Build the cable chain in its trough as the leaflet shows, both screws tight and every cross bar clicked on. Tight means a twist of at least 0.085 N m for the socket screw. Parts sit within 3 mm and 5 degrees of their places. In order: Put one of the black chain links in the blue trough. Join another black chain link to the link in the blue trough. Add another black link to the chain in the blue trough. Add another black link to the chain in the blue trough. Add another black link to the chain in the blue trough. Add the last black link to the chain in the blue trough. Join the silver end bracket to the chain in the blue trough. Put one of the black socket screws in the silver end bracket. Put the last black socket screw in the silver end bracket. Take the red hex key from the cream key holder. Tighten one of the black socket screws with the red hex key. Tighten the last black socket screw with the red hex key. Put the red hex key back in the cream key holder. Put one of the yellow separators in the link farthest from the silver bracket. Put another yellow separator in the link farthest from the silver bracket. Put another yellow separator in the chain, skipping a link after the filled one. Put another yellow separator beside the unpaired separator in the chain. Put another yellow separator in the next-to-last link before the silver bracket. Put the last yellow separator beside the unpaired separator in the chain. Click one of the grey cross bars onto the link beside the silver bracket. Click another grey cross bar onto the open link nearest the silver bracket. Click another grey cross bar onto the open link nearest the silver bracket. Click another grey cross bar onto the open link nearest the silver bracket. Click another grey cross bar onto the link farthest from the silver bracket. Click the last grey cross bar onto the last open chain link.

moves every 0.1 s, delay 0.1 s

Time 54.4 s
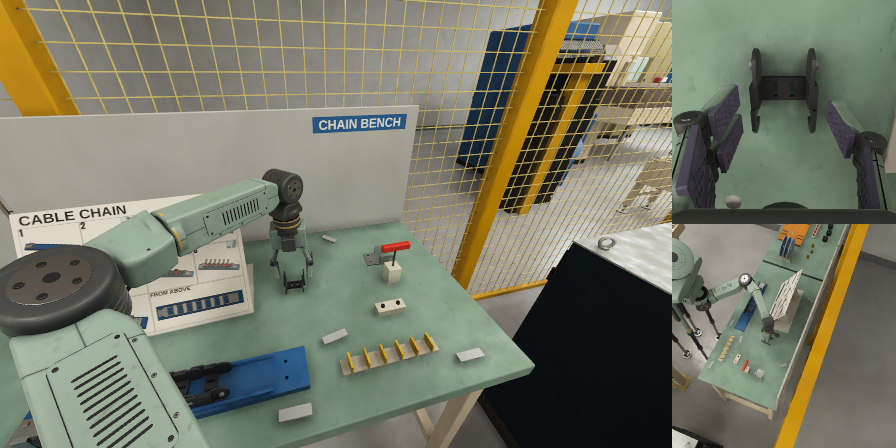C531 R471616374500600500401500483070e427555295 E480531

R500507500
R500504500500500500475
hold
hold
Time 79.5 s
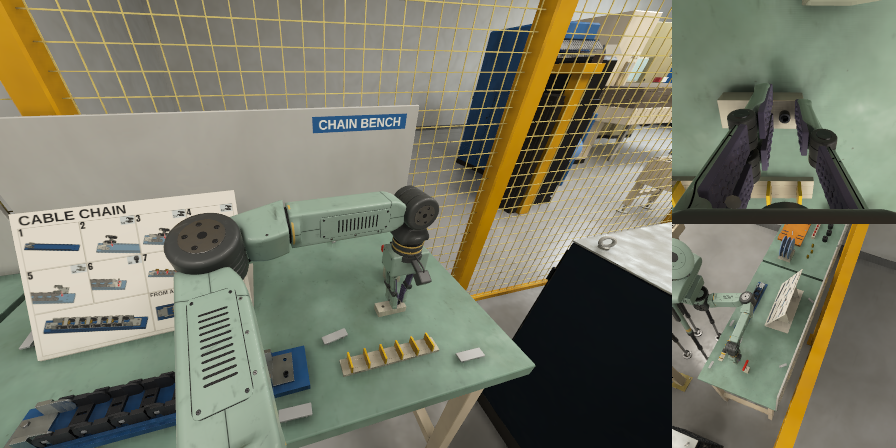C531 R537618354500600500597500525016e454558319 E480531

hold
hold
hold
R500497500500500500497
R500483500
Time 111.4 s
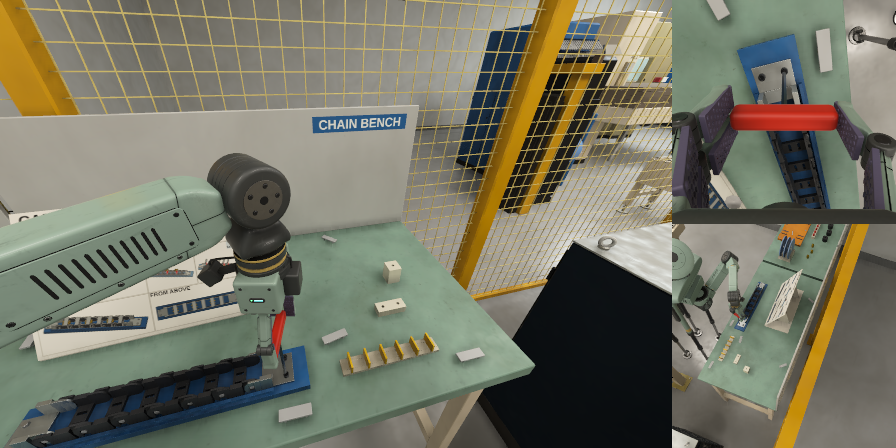C531 R476590310500600500504500400079e414544246 E480531

R500506500500498500500
R500504500500509500500
R500502501500520500500
R500501501500535500500e494517513
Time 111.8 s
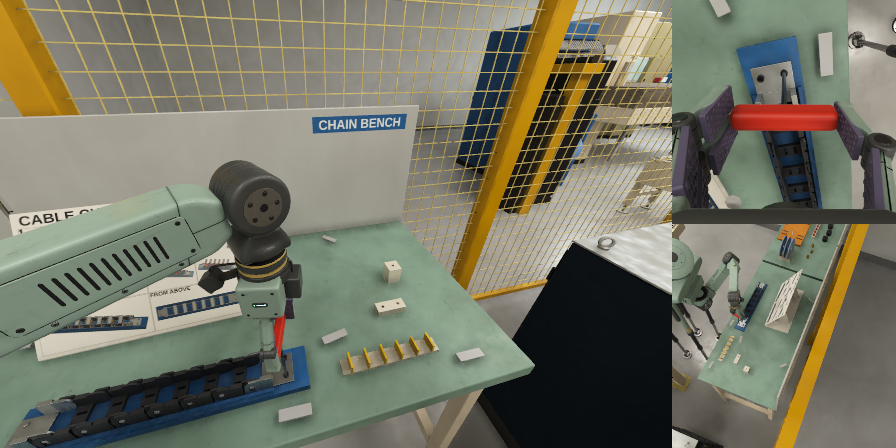C531 R476592310500600500501500400079e412547248 E480531

R500501501500548500500
R500501501500553500500e494520515
R500501501500553500500e497511509
R500501501500554500500e499502502
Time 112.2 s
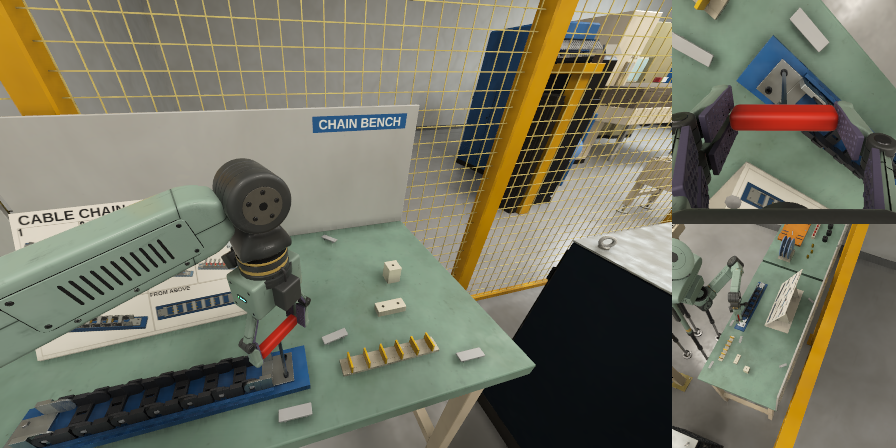C531 R476592310500600499437499423079e410554254 E480531

R500501501500554500500e500499500
R501501500500554500500e500499499
R501501500501554500500e500500500
R501501500500554500500e500498498
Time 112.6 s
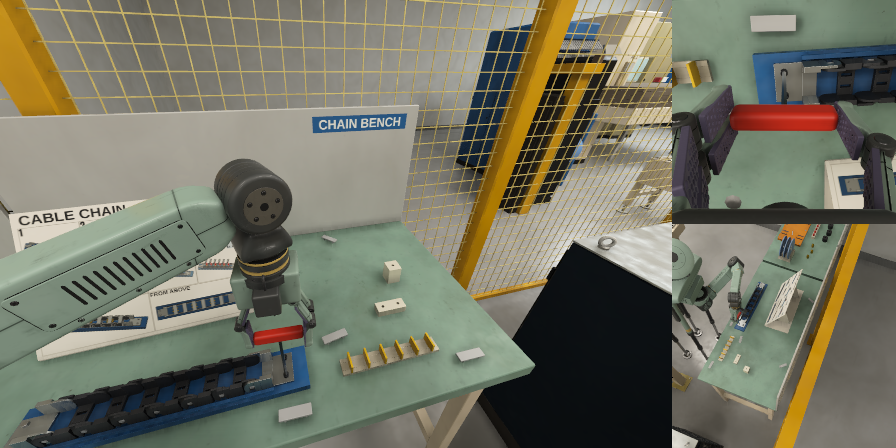C531 R477592310500600500400500492079e410555255 E480531

R500501500500553500500e500500500
R500501500500554500500e499503501
R500501500500553500500e500501501
R500501500500554500500e501497497
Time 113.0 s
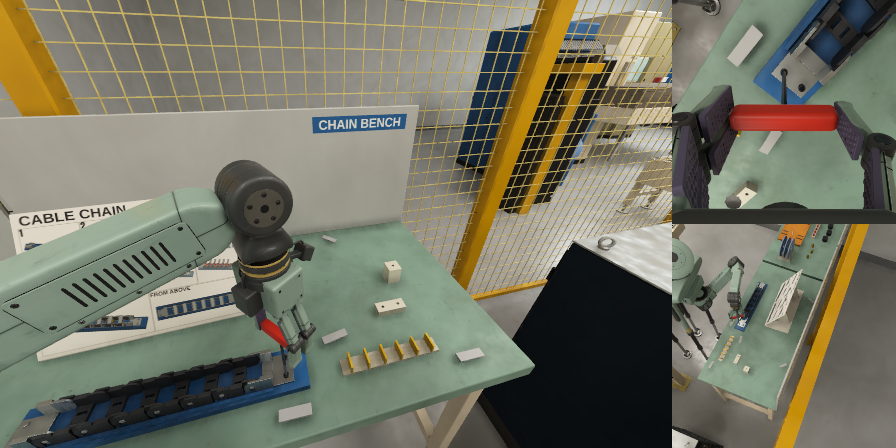C531 R477592310500600500425500566079e409555255 E480531

R500501500500554500500e501496497
R500501500501553500500e500502501
R500501500501553500500e500501500
R500501500501554500500e500500499
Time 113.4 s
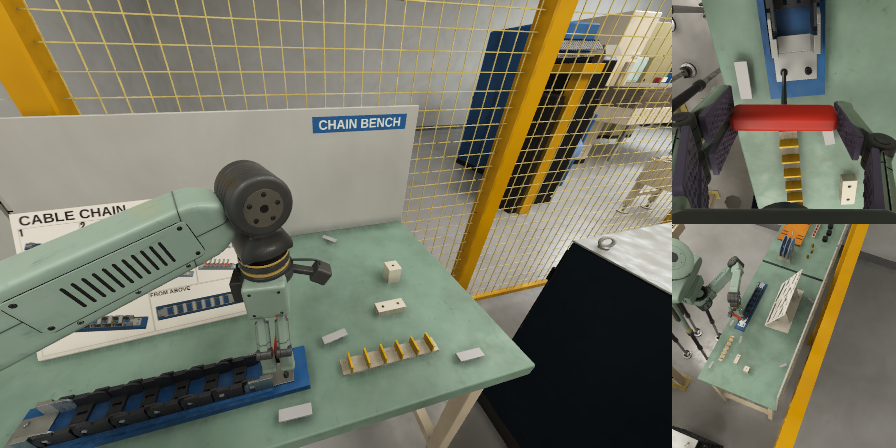C531 R477592310500600500496500600079e410555255 E480531

R500501500501553500500e500500498
R500501500501553500500e499502499
R499500500501554500500e500499497
R499500500501553500500e499502499
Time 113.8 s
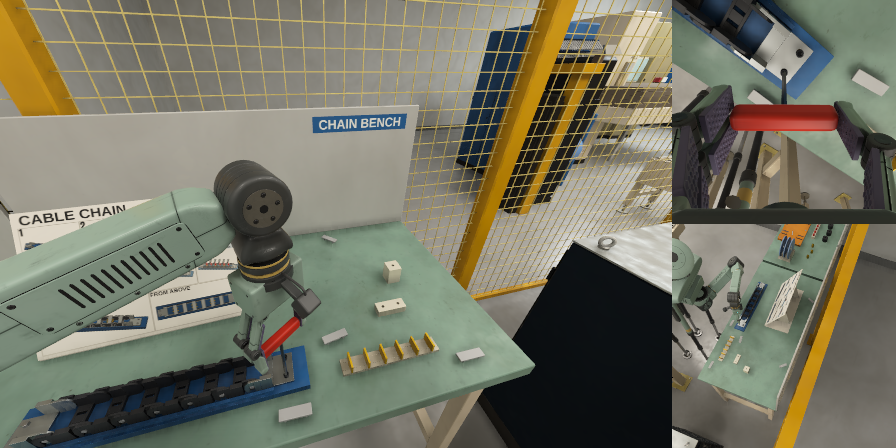C531 R477592309500600499569500572079e410556255 E480531

R499500500501552500500e500500498
R500500501500554500500e499499498
R500500501500553500500e500499499
R500500500500553500500e497511507
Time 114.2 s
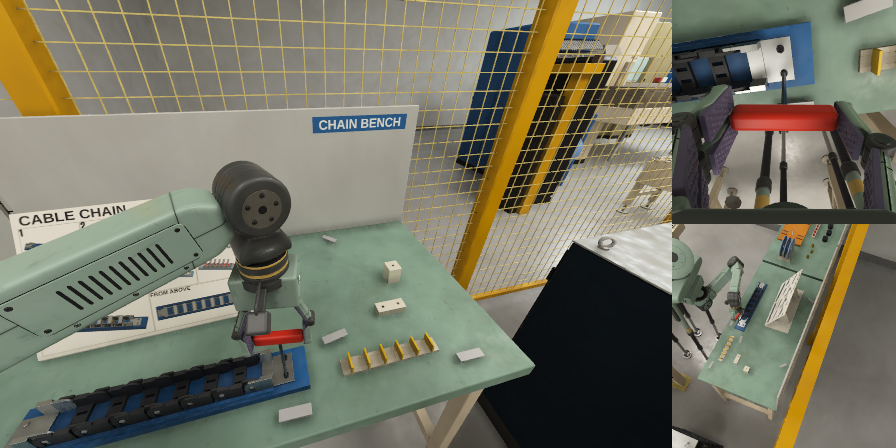C531 R477592309500600499600500490079e410555255 E480531

R499500500501549499500
R499500500500530499500
R500500501500511500500
hold
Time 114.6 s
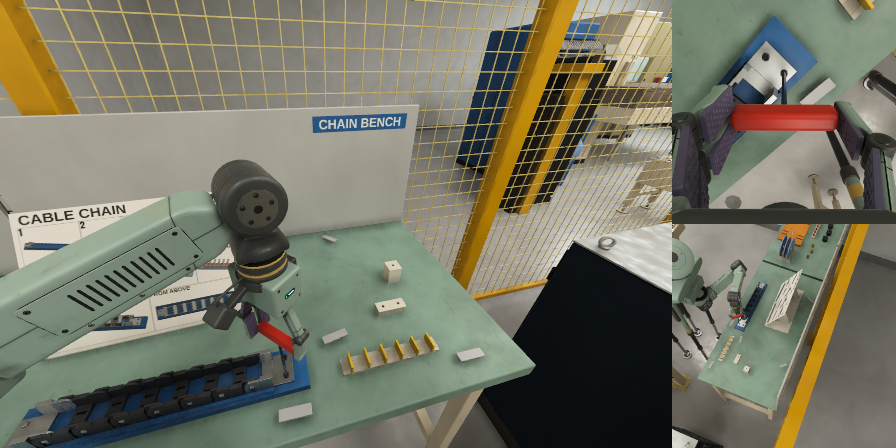C531 R476592309500600499584499446079e408562259 E480531

hold
R500496500
R500493500501498500500e501493496
R500493500501487500500e502486490
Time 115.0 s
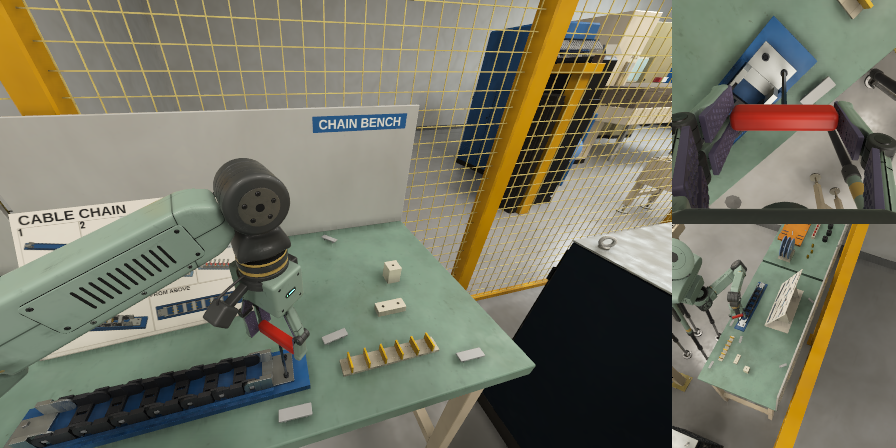C531 R476591310500600500584500446079e408562260 E480531

R500497499500473500500e503480484
R501500500500459499500
R501500500500450499500e510467475
R501499500500446500500
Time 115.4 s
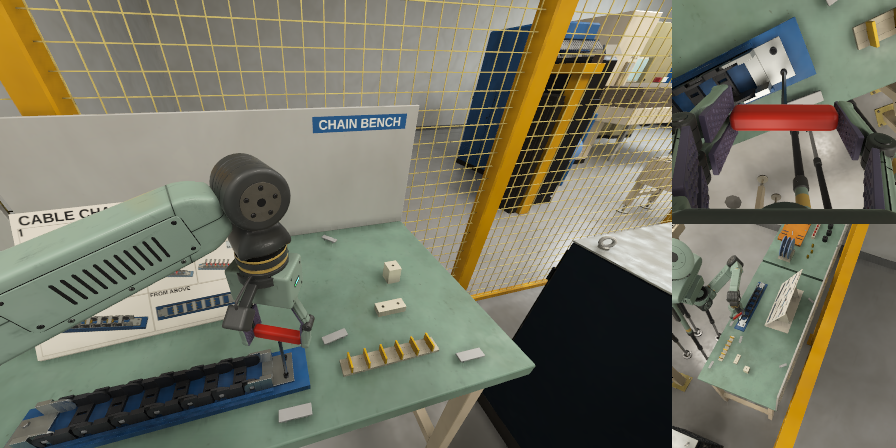C531 R477590309500600500600500491079e410554254 E480531

R501499500500445500500e507483488
R501500501500444500500e502496497
R500501501500445499500e500501500
R500500500500445500500e499501501
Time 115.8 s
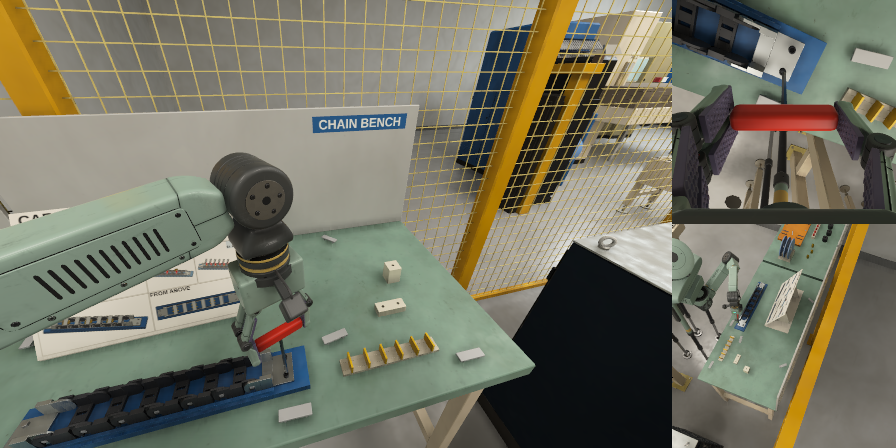C531 R477590310500600500567500574079e413544247 E480531

R500499500500444500500e499503503
R500500501500445500500e499503504
R500500501500445500500e500501502
R500500501500445500500e501499502
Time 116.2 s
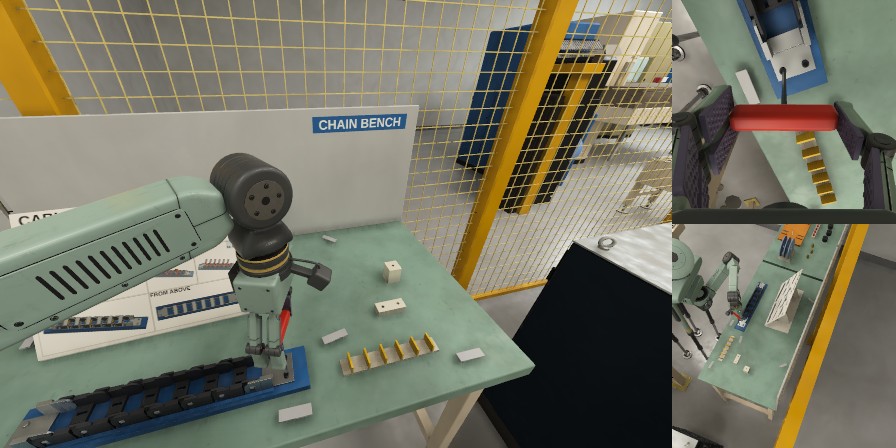C531 R477590310500600500489500599079e413545248 E480531

R500500501500445500500e500502503
R500500501500445500500e501499500
R499500501500445500500e501498499
R499499500500446500500e501498499
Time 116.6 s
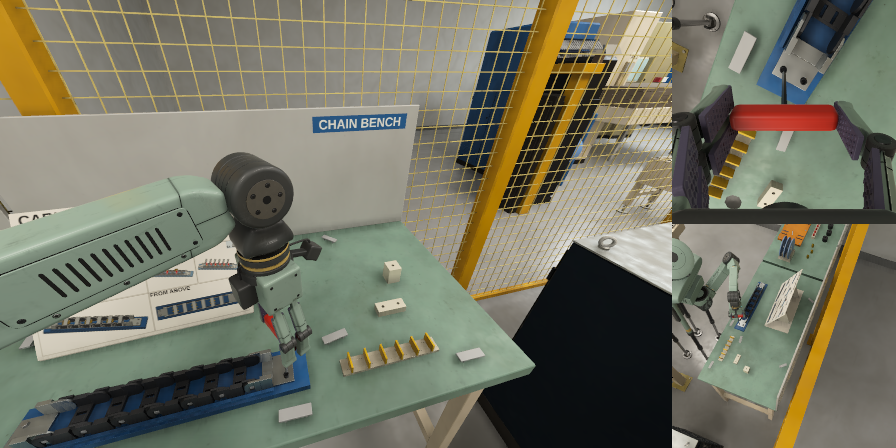C531 R477590310500600500425500566079e413545248 E480531

R499500500500445500500e501499499
R499500500500445501500e500501501
R499500500500444500500e499503503
R499500500500444500500e499501500
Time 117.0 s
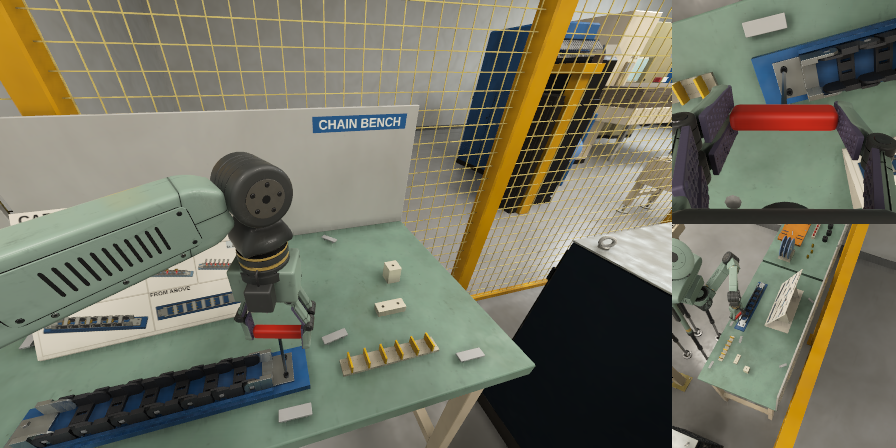C531 R476590310500600500402500480079e413545248 E480531

R499500499500444500500e500501500
R499500499500446500500e501498497
R500500500500444500500e501498498
R500500499500445500500e499502501
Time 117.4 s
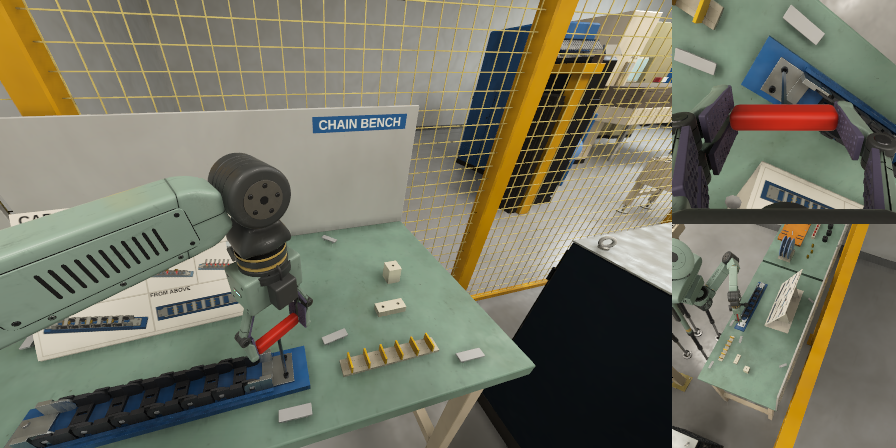C531 R476590310500600500441500419079e413545247 E480531

R500500499500447500500e499502500
R500501499500461500500e502496496
R500503499499475500500
R500505500500488500500
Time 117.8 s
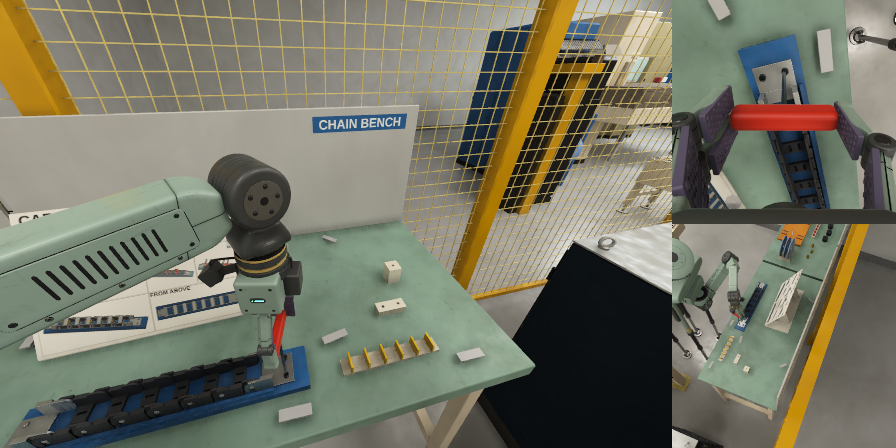C531 R476590310500600499507499400079e414543246 E480531

R500507500500497500500
R500504500500509500500
R500502501500521500500
R500501501500536500500
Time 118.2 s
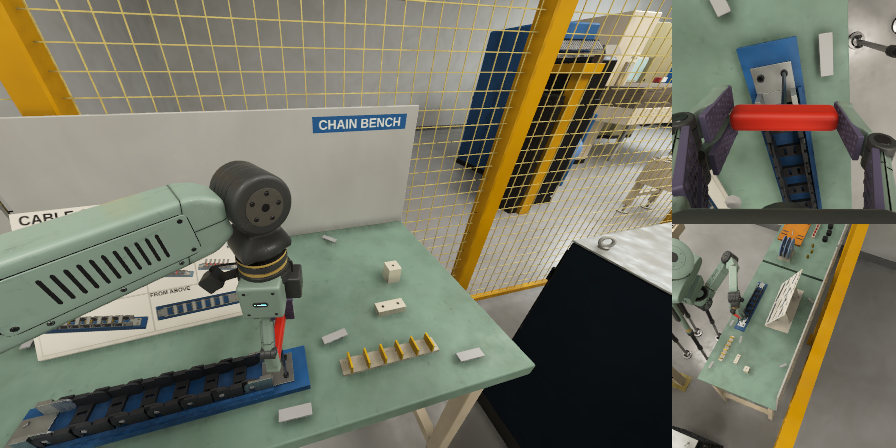C531 R476592310500600499501499400079e414544246 E480531

R500501501500548500500e490525518
R500501501500554499500
R500501501500555499500e494520513
R500501501500555500500e498505503
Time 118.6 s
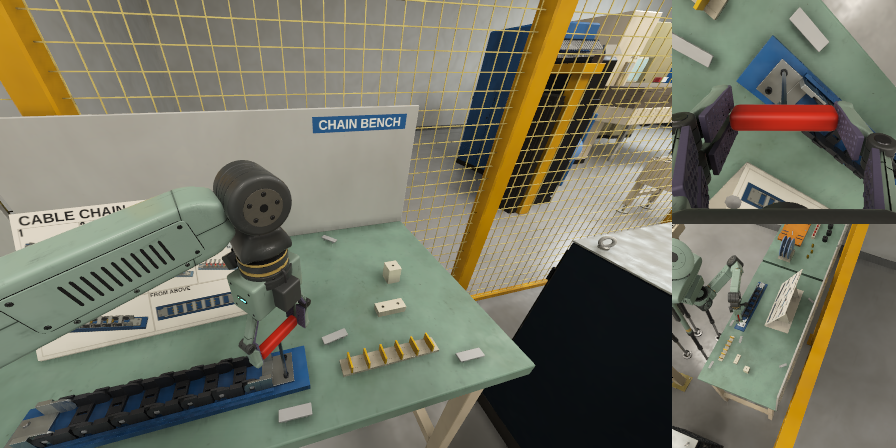C531 R476592310500600499436499424079e410554254 E480531

R501501501501554500500e500499499
R501501501501554500500e499503502
R501501501500555500500e500500501
R501501501500555500500e500500500
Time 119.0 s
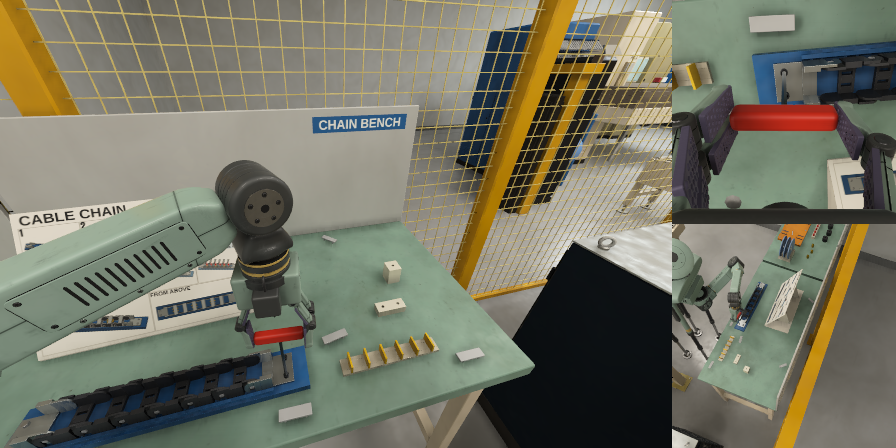C531 R477592310500600499400499494079e410555255 E480531

R501501500500555500500e499500499
R500501500501554500500e499501499
R500501500500554500500e499499497
R500501500500554500500e500500499
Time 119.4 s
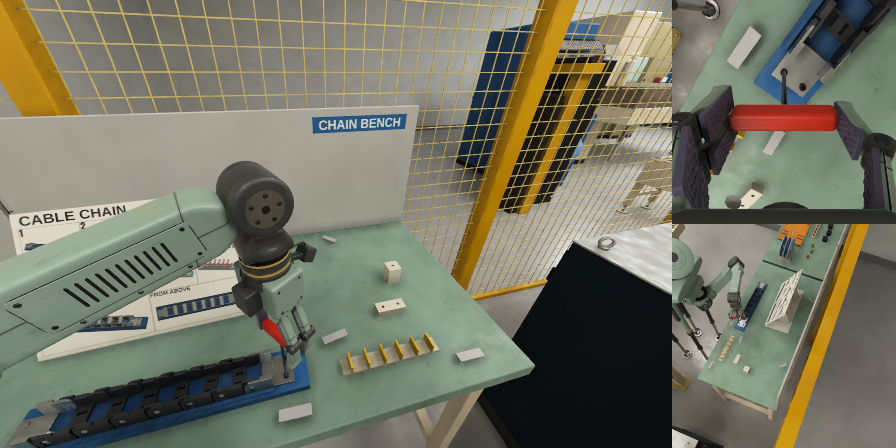C531 R477592310500600500428500569079e410556256 E480531

R500501500500554500500e500499498
R500501500501553500500e500500499
R500501500501554500500e500500499
R500501500501554500500e499501498
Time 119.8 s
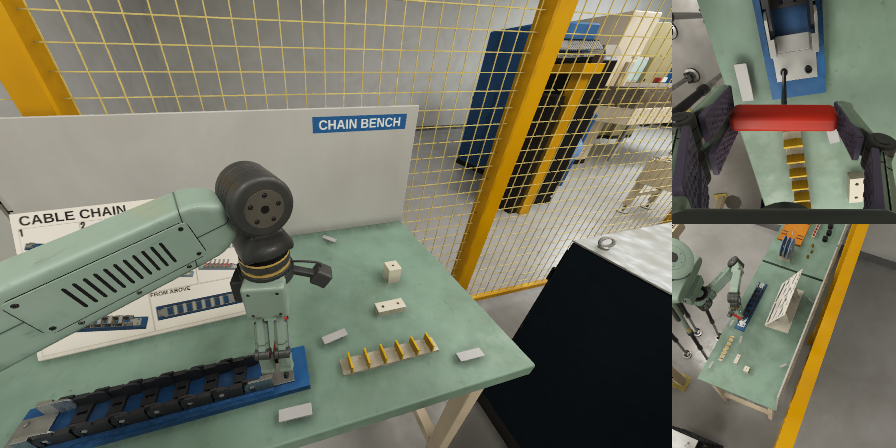C531 R477592310500600499501501600079e410555255 E480531

R499500500501554500500e500499497
R499500500501554500500e499502499
R499500500501554500500e500501499
R500500500501554500500e500501499
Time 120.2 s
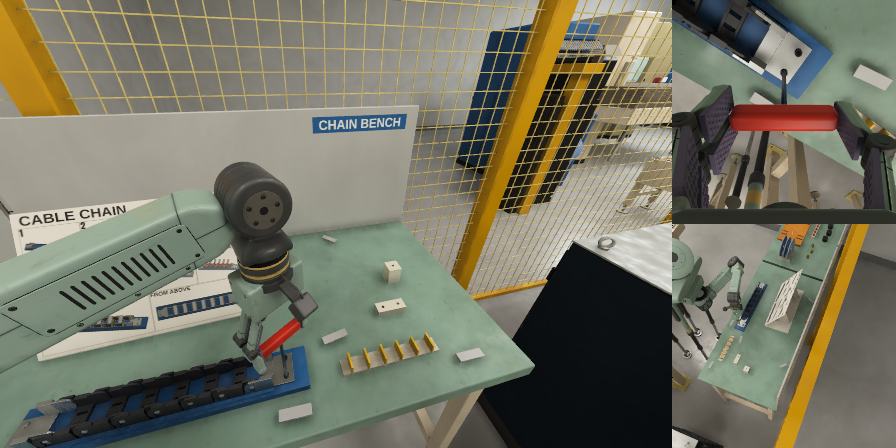C531 R477592309500600499574500567079e409556255 E480531

R500500501501550500500e500498497
R500500501501531500500e500497496
hold
hold
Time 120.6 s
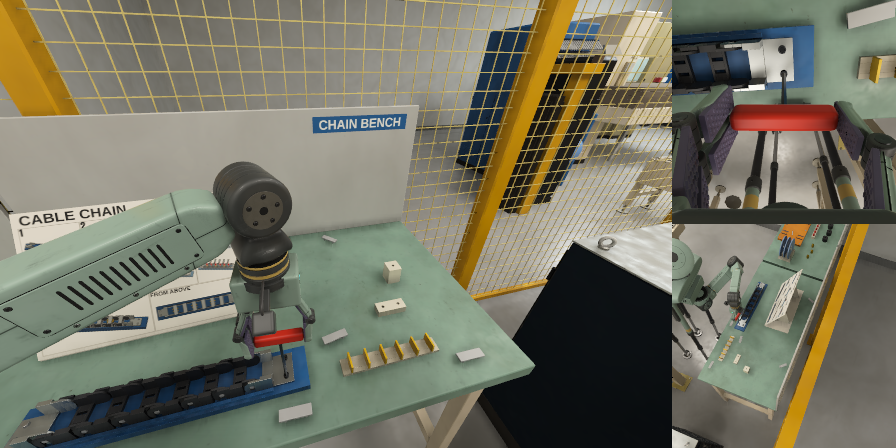C531 R477592310500600500599500517079e410555254 E480531

R500500500500501500500
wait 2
R500497500500497500500
R500494500500493500500
R501490500500491500500
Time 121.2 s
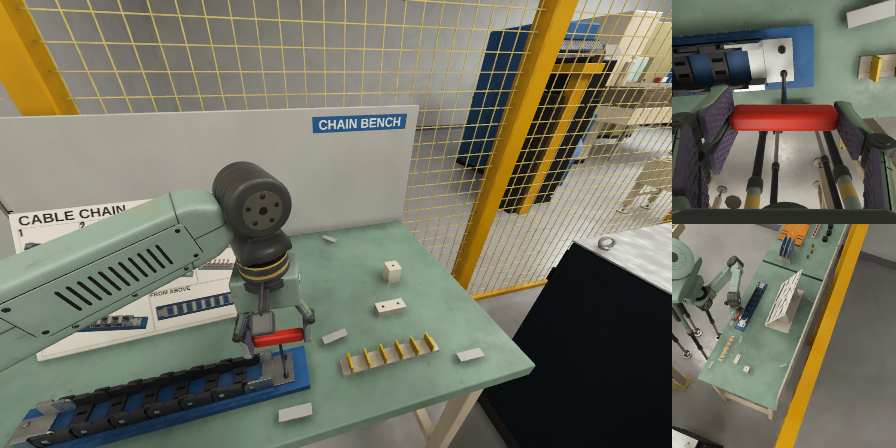C531 R477592309500600500598500520079e410554253 E480531

R501488500500490500500
R500493501500486500500
R499497501500480500500e506484488
R499498502500470500500
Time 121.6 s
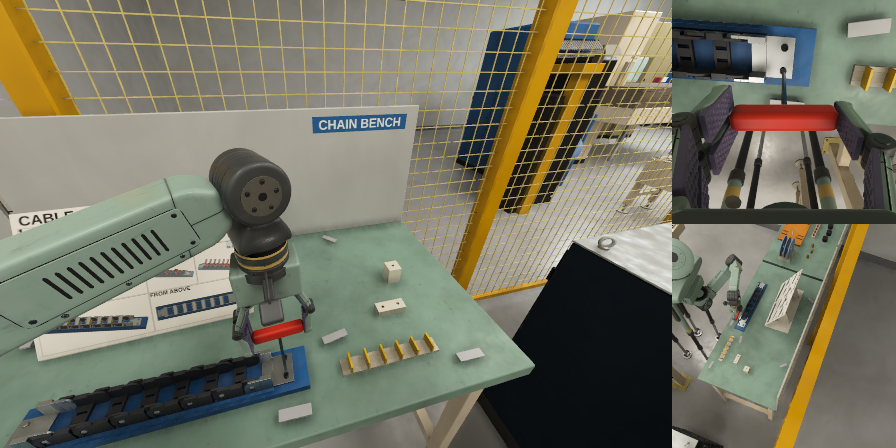C531 R477588310500600500594500534079e411550252 E480531

R499498502500461500500e506486491
R499498503500457500500e500499500
R499499503501456500500e500499500
R499499503500455500500e500499500
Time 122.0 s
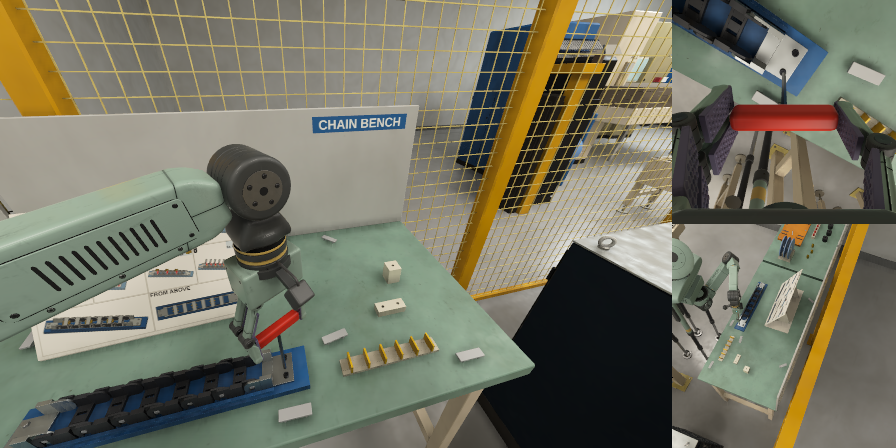C531 R476587311500600500563500578079e413544248 E480531

R499499503500455500500e499501503
R499500503500456500500e500500501
R499500503500456500500e501499500
R500499503500456500500e500500502
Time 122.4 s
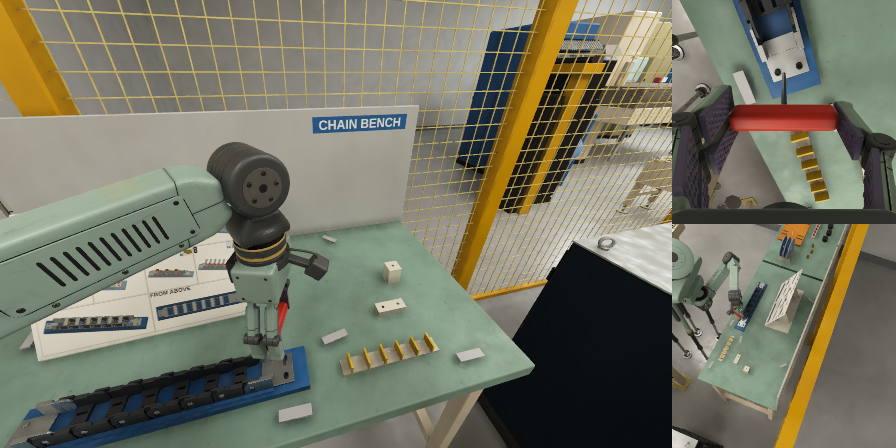C531 R476587312500600500491500600079e414544249 E480531

R500499503500457500500e500499502
R499500503500456500500e500500502
R498500503500454500500e499503503
R499499503500455500500e499503504
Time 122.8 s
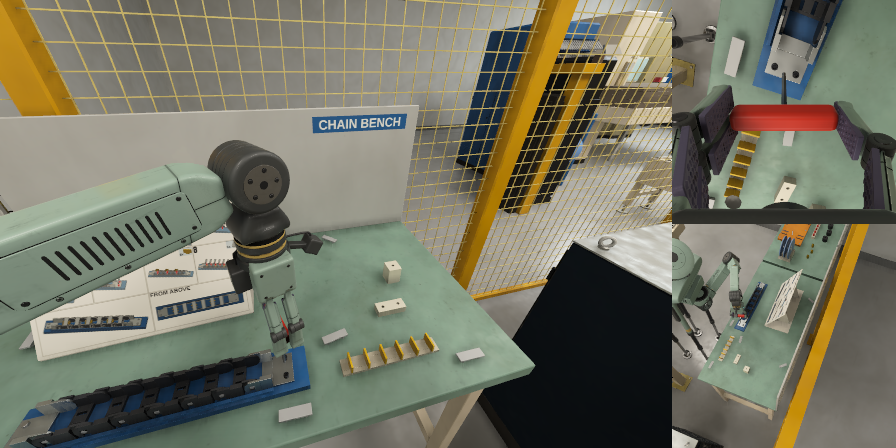C531 R476587313500600500438500579079e414544250 E480531

R499500503500457500500e500500502
R499500503500456501500e500500503
R499500503500455501500e501499502
R500500503500455500500e500500502
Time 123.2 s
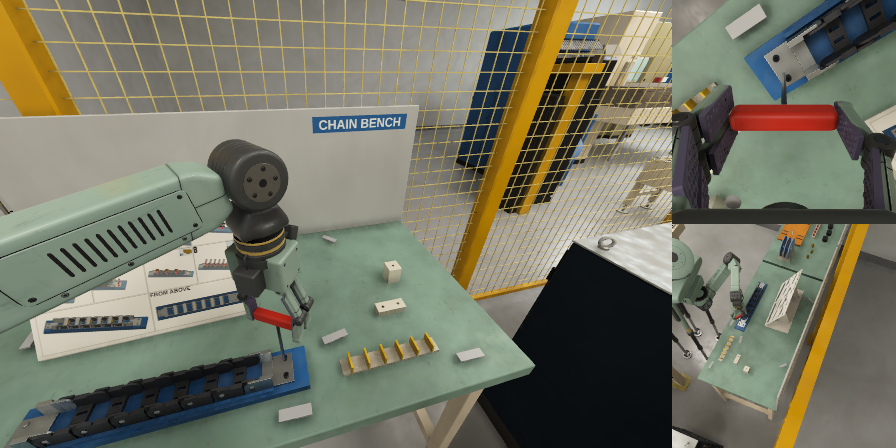C531 R475587315500600500401500514079e414544251 E480531

R499499502500456500500e501497499
R499500502500455500500e501498500
R499500503500456500500e499503503
R499500503500456500500e499502503
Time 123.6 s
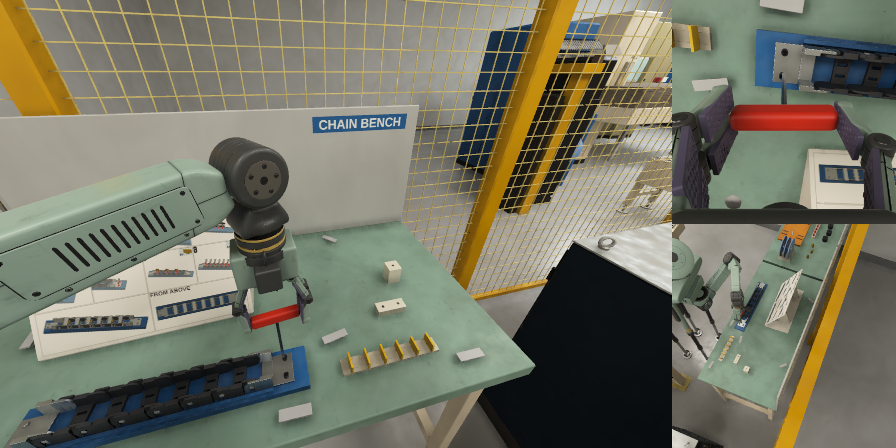C531 R475587316500600500410500457079e414543251 E480531

R499501503500457500500e501498501
R500501502500462500500e500500502
R500501502500469500500e499503503
R500501502500479500500
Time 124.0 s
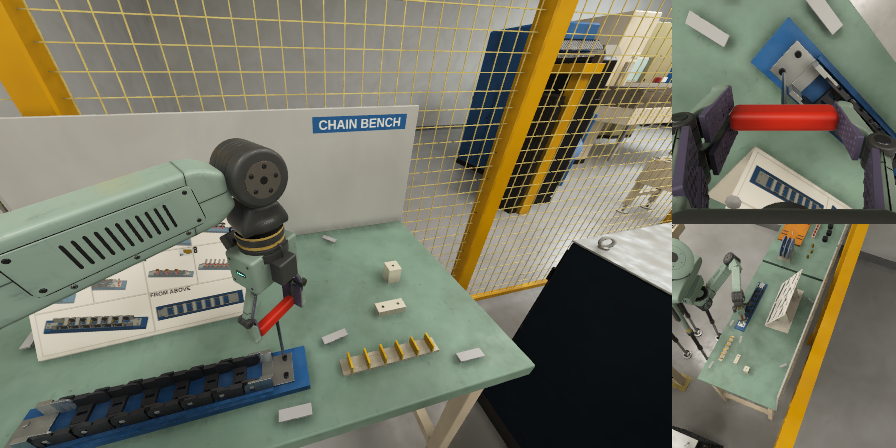C531 R474588317500600500457500410079e414544253 E480531

R500501501500487500500
R500500500500493500500
hold
hold
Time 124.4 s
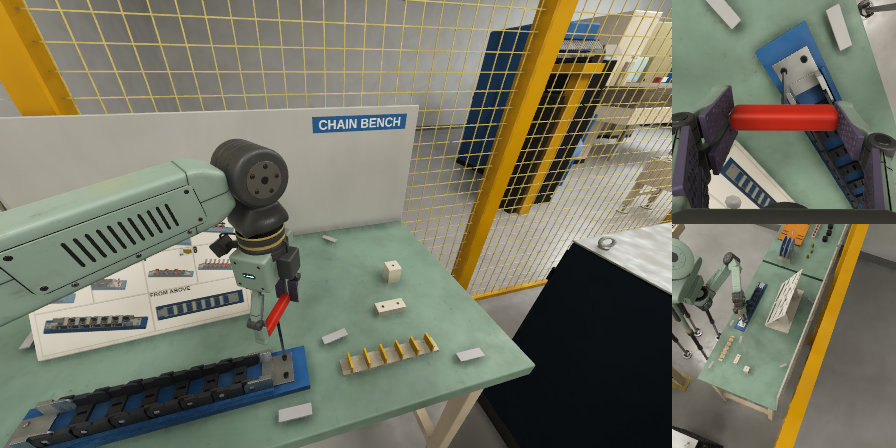C531 R474588317500600500473500404079e415542252 E480531

R500500500500500500500
hold
R500501500
R500503499501500500500
R500504499
R500504500
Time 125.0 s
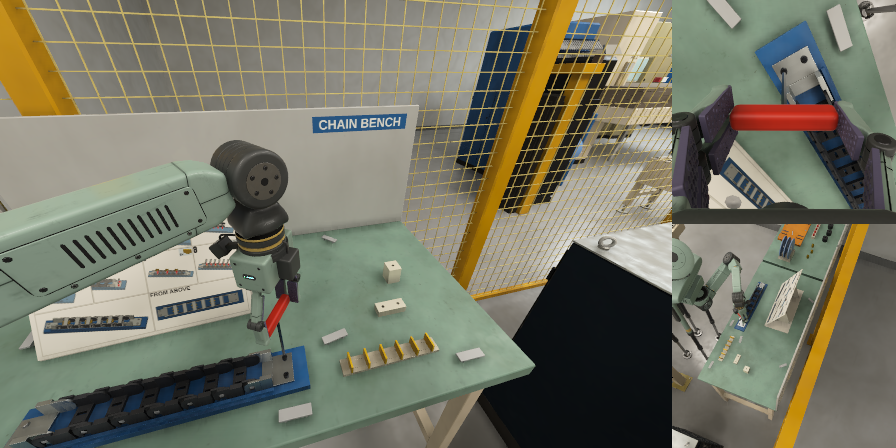C531 R474589317500600500474500403079e415543251 E480531

R500506501e496508505
R500507500500502500500e494514508
R500504500500510500500e495514509
R500501500500520500500e495514509
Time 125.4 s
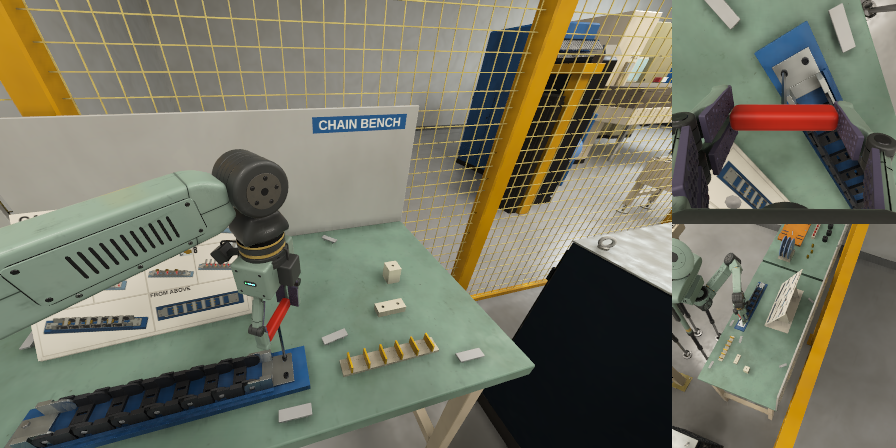C531 R474591317500600500473500404079e413546253 E480531

R500500500500535501500
R500500500500547501500
R499500500500552500500e496516510
R499500500499553500500e500499499
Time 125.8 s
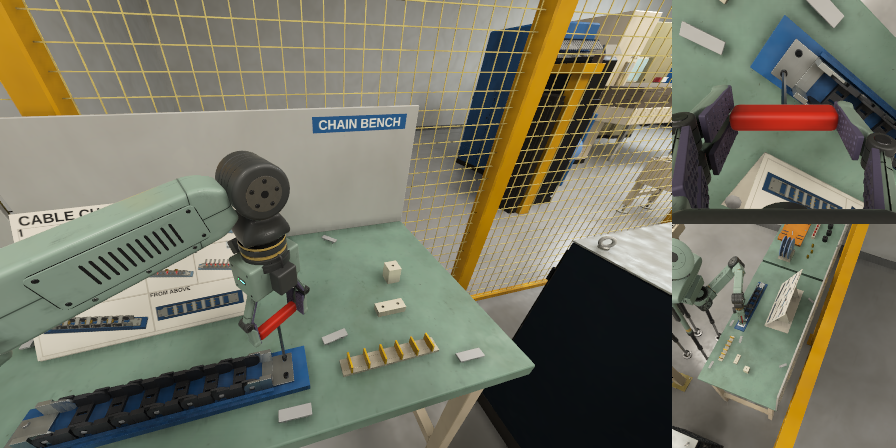C531 R474591317499600501430500429079e410554258 E480531

R500500500500553500500e501496497
R500500500500554501500e501498500
R500500500500553501500e501497499
R500500500500553501500e501497500
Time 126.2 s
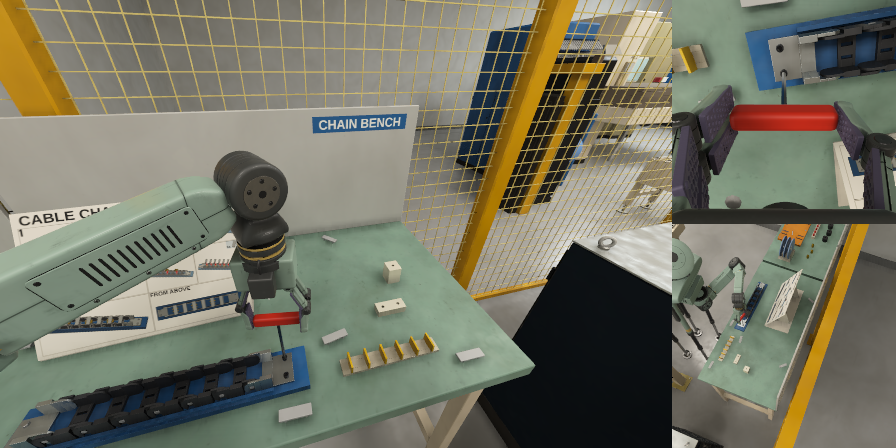C531 R474591317500600501400500501079e410555258 E480531

R500500500500554501500e500501502
R500500500500553501500e500501502
R500500500500554501500e501498500
R500500500500555501500e501497499
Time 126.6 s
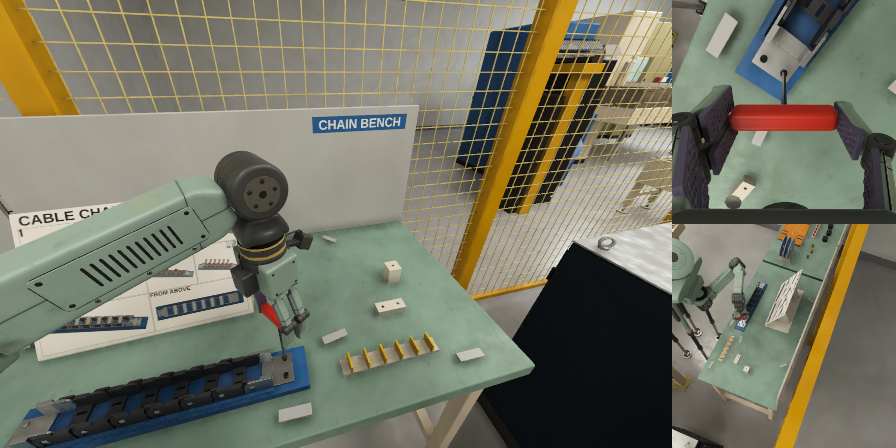C531 R475591317500600501431500572079e410555259 E480531

R500500500500554501500e501500502
R500500500500553501500e500501502
R500500500500554501500e500498499
R500500500500554501500e501496498
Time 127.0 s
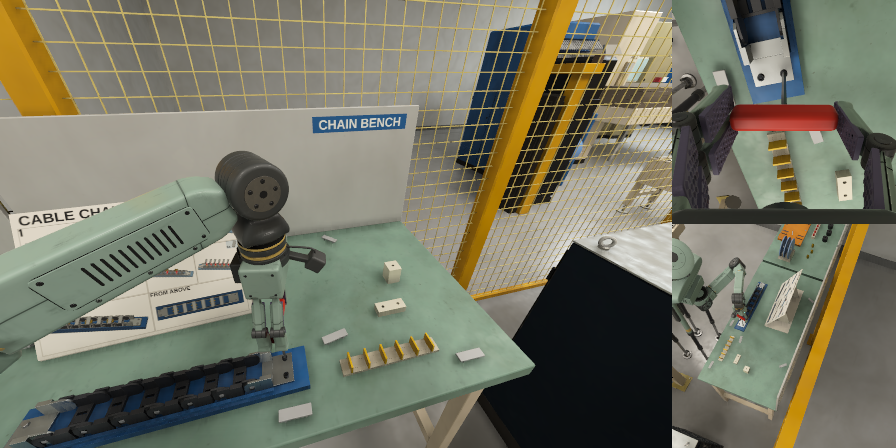C531 R475591317500600500505500600079e410555259 E480531

R500500500500553501500e500500500
R499500500500553501500e499502501
R499500500500553500500e500500499
R500500500500554500500e500498498
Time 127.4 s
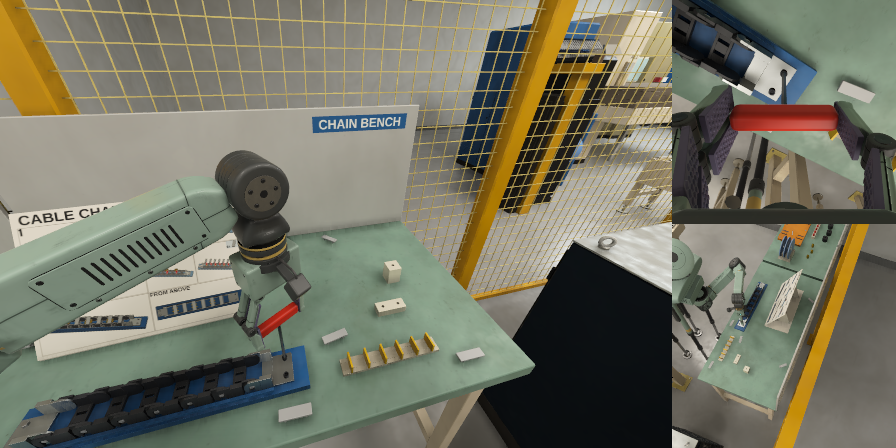C531 R475591317500600500576500565079e410555259 E480531

R500500500500553501500e500500501
R500500500500554501500e499502502
R499500500500554501500e498509506
R499500500500551501500e499506505
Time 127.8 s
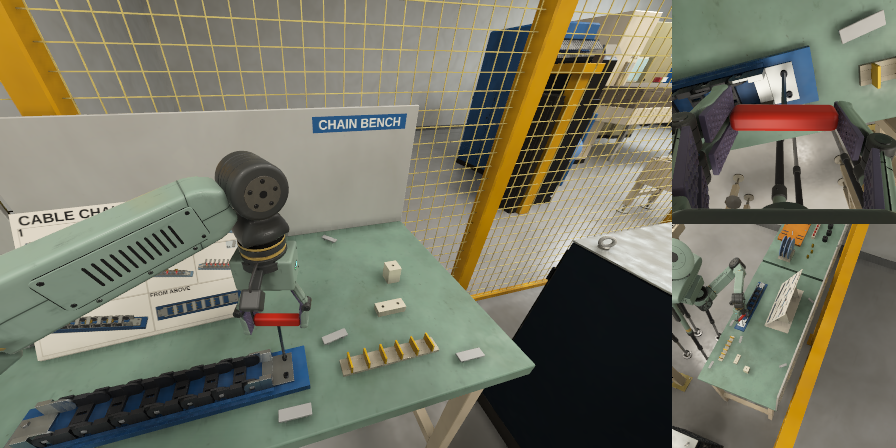C531 R474591317500600500599500490079e410556259 E480531

R500499500500532501500
hold
hold
R499499500500500500500
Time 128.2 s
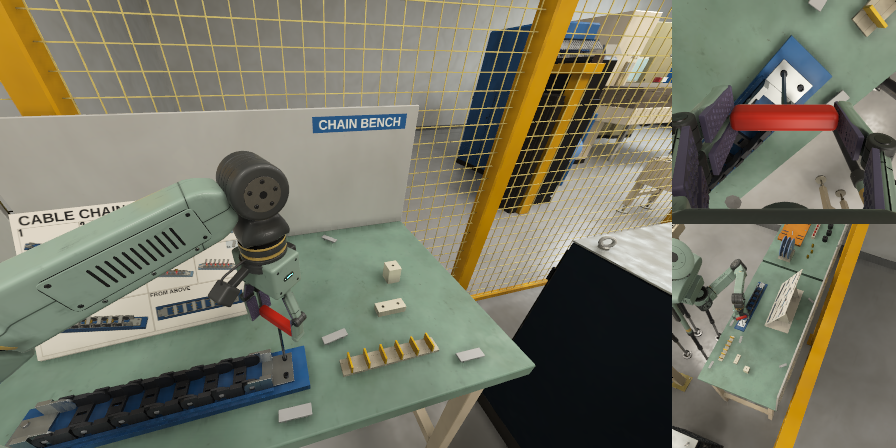C531 R475591317500600500583500444079e410558261 E480531

hold
hold
R500496500
R500492500500498501500
